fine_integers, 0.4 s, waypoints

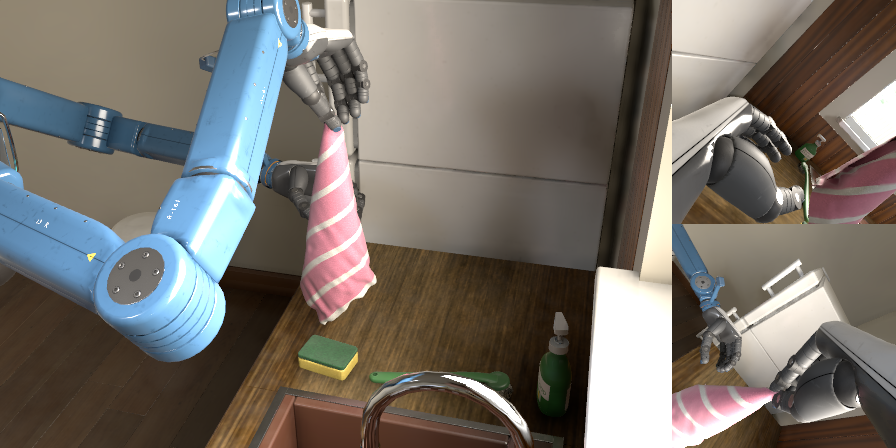R 666 -322 451, 35 -10 -93, 57 81 13, 0, tips 19 58 177, 31 74 179, 5 72 178, -18 70 173, -39 73 155. L 726 -177 179, -24 -96 -14, -97 24 0, 50, tips 21 -31 176, 30 -102 178, 5 -103 178, -18 -103 173, -39 -105 155. Camera 105 -1440 1001, 38 77 -52, 88 -47 -4
66604,-32187,45149,8731,26312,265,0,1885,5823,17702,3094,7357,17911,515,7218,17757,-1792,7018,17293,-3910,7268,15488,72632,-17730,17909,11163,-14266,9638,5038,2100,-3072,17648,2995,-10220,17801,536,-10261,17760,-1759,-10270,17263,-3910,-10546,15537

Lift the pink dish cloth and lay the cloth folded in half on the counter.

66339,-32166,45167,10497,25623,23,0,2249,7619,17087,2914,6153,17506,557,6884,17610,-1793,7015,17294,-3904,7265,15489,72645,-17730,17895,11167,-14265,9638,5031,2115,-3138,17648,2994,-10225,17799,537,-10266,17756,-1757,-10222,17258,-3907,-10519,15536
